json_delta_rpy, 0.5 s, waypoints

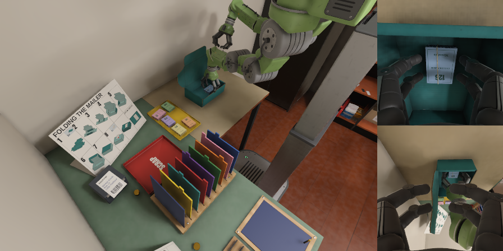R 605 -209 1011, -1 50 -86, -100 -2 0, 28, tips 19 -22 130, 18 22 131, -18 22 130, -18 -22 131. L 533 -50 806, 0 0 -100, -100 0 0, 63, tips 19 40 146, 18 -39 146, -18 -40 146, -18 39 146. Base. Camera -127 839 1680, 46 -47 -76, -72 -70 0

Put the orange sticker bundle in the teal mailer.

{"right": {"position": {"x": 0.1, "y": 0.0, "z": 0.0}, "grip": 0.23, "thumb": {"thumb_x": 0.0, "thumb_y": -0.3, "thumb_z": 0.8}, "index": {"index_x": 0.0, "index_y": 0.1, "index_z": -0.1}, "middle": {"middle_x": 0.0, "middle_y": -0.1, "middle_z": 0.1}, "ring": {"ring_x": 0.0, "ring_y": -0.2, "ring_z": 0.1}}, "left": {"position": {"x": 0.4, "y": 2.9, "z": 63.2}, "rotation": {"roll": 0.0, "pitch": 0.0, "yaw": 0.4}, "grip": 0.51, "thumb": {"thumb_x": 0.0, "thumb_y": 0.5, "thumb_z": 0.0}, "index": {"index_x": 0.0, "index_y": -0.9, "index_z": 0.0}, "middle": {"middle_x": 0.0, "middle_y": -0.9, "middle_z": 0.0}, "ring": {"ring_x": 0.0, "ring_y": 0.4, "ring_z": 0.0}}, "base": {"forward": 0.1, "left": 0.0, "turn_left": 0.0}}
